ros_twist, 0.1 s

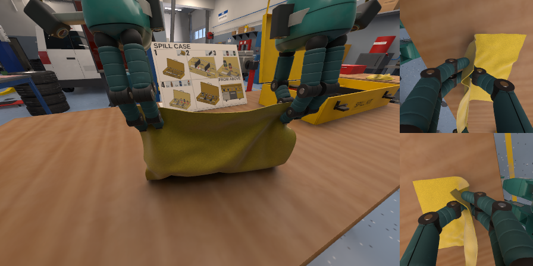R 378 -186 989, -12 -8 -99, -99 1 12, 0, tips 0 -6 146, 12 1 145, -12 4 148. L 380 35 989, -12 -9 -99, 99 -1 -12, 0, tips 0 6 146, 12 -4 147, -12 -4 146. Base. Head -8 30. Camera 198 -12 1066, 86 -12 -50, -14 -99 0

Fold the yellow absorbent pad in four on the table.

right_twist: {linear: {x: -0.026, y: -0.001, z: -0.033}, angular: {x: -0.03, y: 0.04, z: 0.01}}
right_gripper: {position: 0.000}
right_thumb: {thumb_x: 0.000, thumb_y: 0.000, thumb_z: 0.000}
right_index: {index_x: 0.000, index_y: 0.000, index_z: 0.000}
right_middle: {middle_x: 0.000, middle_y: 0.000, middle_z: 0.000}
left_twist: {linear: {x: -0.027, y: 0.002, z: -0.033}, angular: {x: 0.02, y: 0.08, z: 0.00}}
left_gripper: {position: 0.000}
left_thumb: {thumb_x: 0.000, thumb_y: 0.000, thumb_z: 0.000}
left_index: {index_x: 0.000, index_y: 0.000, index_z: 0.000}
left_middle: {middle_x: 0.000, middle_y: 0.000, middle_z: 0.000}
cmd_vel: {linear: {x: 0.000, y: 0.000}, angular: {z: 0.00}}
head: {pan: 0.00, tilt: 0.00}
